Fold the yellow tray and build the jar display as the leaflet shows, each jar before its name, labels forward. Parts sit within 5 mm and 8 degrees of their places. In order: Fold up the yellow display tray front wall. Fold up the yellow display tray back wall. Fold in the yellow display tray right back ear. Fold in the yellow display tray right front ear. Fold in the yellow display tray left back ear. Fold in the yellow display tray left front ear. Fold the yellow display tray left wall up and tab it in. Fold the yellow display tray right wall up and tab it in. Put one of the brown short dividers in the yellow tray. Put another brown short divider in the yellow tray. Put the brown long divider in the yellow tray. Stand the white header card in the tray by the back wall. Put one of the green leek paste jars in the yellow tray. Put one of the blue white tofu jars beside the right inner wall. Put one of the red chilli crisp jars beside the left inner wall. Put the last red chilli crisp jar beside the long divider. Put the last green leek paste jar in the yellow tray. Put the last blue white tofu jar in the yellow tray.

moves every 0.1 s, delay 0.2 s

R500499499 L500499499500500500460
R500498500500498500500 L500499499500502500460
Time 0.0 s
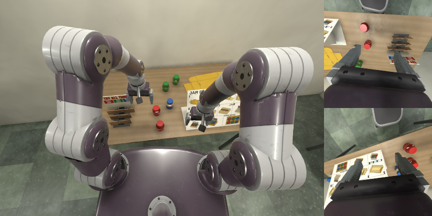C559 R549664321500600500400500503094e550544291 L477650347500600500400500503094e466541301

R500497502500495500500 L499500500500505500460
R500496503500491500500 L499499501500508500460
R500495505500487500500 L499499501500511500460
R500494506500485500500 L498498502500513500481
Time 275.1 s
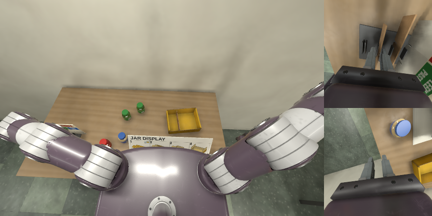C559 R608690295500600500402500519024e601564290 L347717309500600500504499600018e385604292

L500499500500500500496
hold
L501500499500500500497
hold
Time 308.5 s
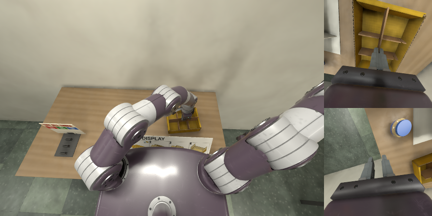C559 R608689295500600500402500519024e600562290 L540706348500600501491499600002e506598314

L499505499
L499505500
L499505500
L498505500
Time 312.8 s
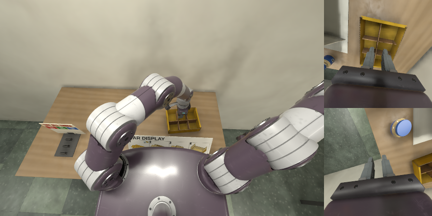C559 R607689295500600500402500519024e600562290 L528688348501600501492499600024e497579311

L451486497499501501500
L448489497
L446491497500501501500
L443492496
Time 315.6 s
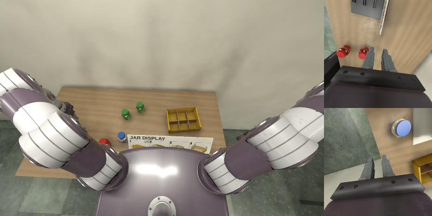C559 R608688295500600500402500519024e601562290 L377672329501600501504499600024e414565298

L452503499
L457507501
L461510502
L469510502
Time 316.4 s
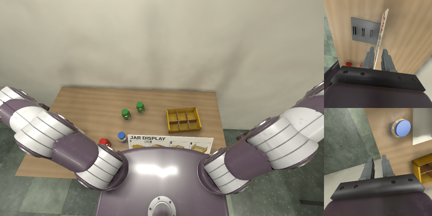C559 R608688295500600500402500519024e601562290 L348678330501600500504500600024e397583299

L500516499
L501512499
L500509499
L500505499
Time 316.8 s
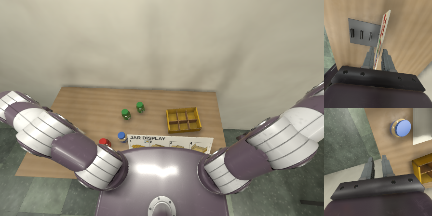C559 R608688295500600500402500519024e601562290 L348685330500600501504499600024e396588300

hold
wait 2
L501499499500501500500
L501499500500501500494
L502499501
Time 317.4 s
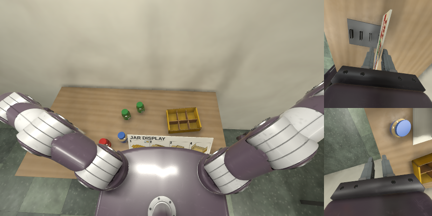C559 R608688295500600500402500519024e601562290 L347687330500600501504499600024e395589300

L503500502500500500494
L502500502
L501499501500500500496
hold
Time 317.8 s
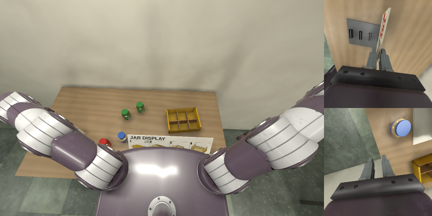C559 R608688295500600500402500519024e601562290 L348687331500600500505500600013e396589301

L501499499501500500497
hold
L501499499500500500497
hold
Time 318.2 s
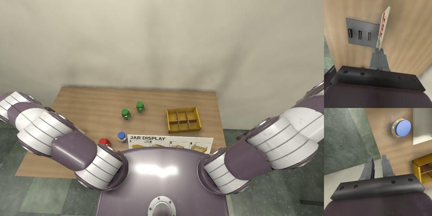C559 R608688295500600500402500519024e601562290 L348687331500600501505499600002e396589301

L500499499
L500499499500500500504
hold
hold
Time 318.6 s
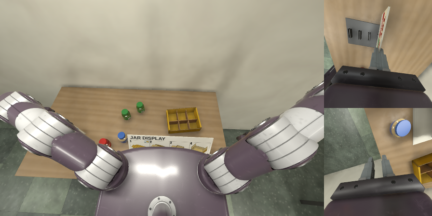C559 R608688295500600500402500519024e601562290 L348687331500600501505499600002e396589301

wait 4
L501499498
hold
hold
L501499499
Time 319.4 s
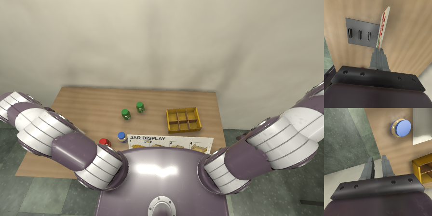C559 R608688295500600500402500519024e601562290 L348687331500600501505499600002e396589300

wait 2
L501497499
L501495498
L501493498
L501493499
L501493499
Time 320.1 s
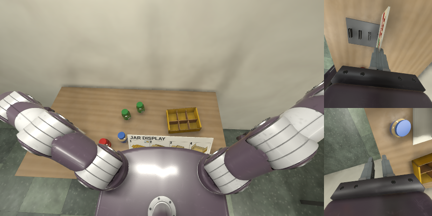C559 R608688295500600500402500519024e601562290 L348686331500600501505499600002e396588300

L501493499
L501493499
L501493499
L501493499
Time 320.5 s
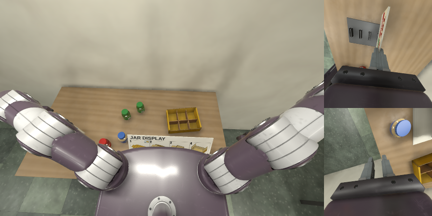C559 R608688295500600500402500519024e601562290 L349683331500600501505499600002e397586300

L501493499
L500493498
L500494498
L501496499
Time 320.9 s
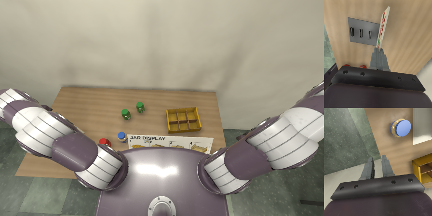C559 R608688295500600500402500519024e601562290 L349681331500600501505499600002e397584300

hold
hold
hold
L503490500
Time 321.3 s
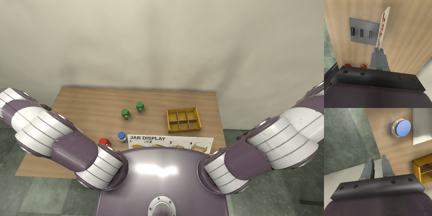C559 R608688295500600500402500519024e601562290 L349680330500600501505499600002e397583300

L508479500
L519470499
L530467498
L537470497
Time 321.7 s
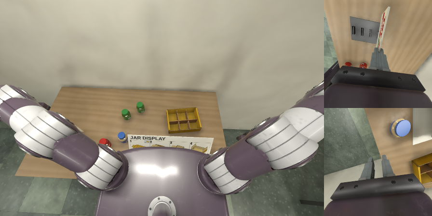C559 R608688295500600500402500519024e601562290 L353673331500600501505499600002e401576299

L541478497499499499500
L544485498
L546489499500498499500
L549491501
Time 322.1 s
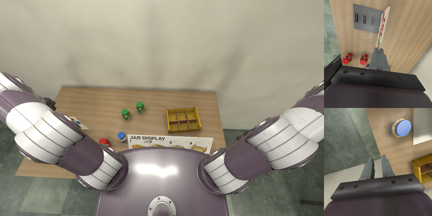C559 R608688295500600500402500519024e601562290 L369663330499600501504499600002e413562296

L550493503500499499500
L549496505500499499500
L548498507500498499500
L548499510
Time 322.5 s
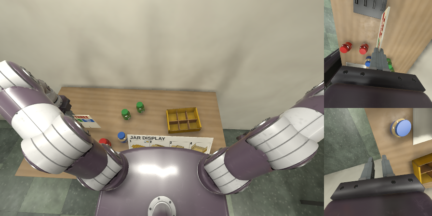C559 R608688295500600500402500519024e601562290 L390660331499600501502499600002e425554295

L548500512500499498500
L548499514
L548498515500499499500
L549498514
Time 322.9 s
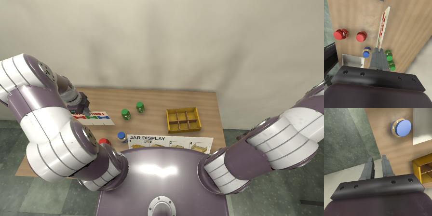C559 R608688295500600500402500519024e601562290 L410660336499600501500499600002e436551296

L548499513500499499500
L547499512
L546499511500499498500
L546499513
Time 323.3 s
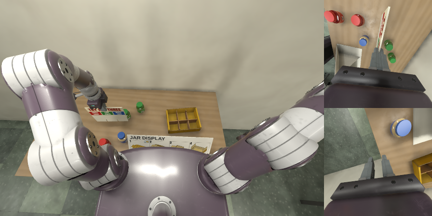C559 R608688295500600500402500519024e600562290 L431659342499600500499500600002e445550298

L545500516501499499500
L545502516501499499500
L547503514500499499500
L547502514500499499500
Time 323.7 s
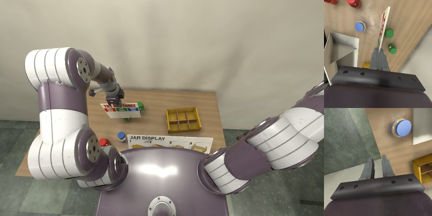C559 R608688295500600500402500519024e600562290 L450660348499600501497499600002e454551301

L546501515
L545501514501499499500
L546501511
L547500510500499498500
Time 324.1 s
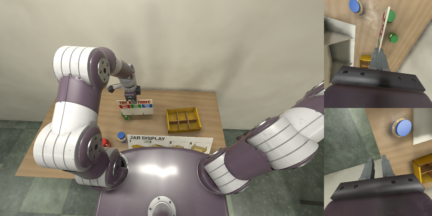C559 R608688295500600500402500519024e600562290 L470661354499600501496499600002e463553306

L547500510500499498500
L548502510500499499500
L548503510
L548504509501499499500
